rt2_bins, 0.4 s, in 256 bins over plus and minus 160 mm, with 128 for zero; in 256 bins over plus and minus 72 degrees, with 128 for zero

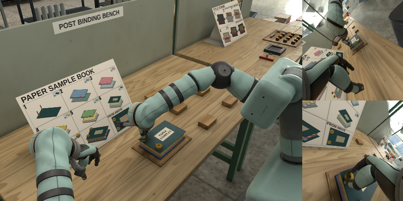R 594 16 63, 0 0 -100, 50 -87 0, 10, tips 13 23 105, 13 55 105, 6 38 53. L 564 286 129, 0 0 -100, -26 97 0, 29, tips 12 -11 105, 13 -67 105, 5 -37 62. Base. Camera 98 558 711, 54 -63 -55, -75 -66 1

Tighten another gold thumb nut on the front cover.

0 129 128 128 128 128 172 209 128 121 129 127 135 129 128 128 128 128 128 128 128 128 128 164 128 128 128 128 128 128 128 128 128 128 128 128
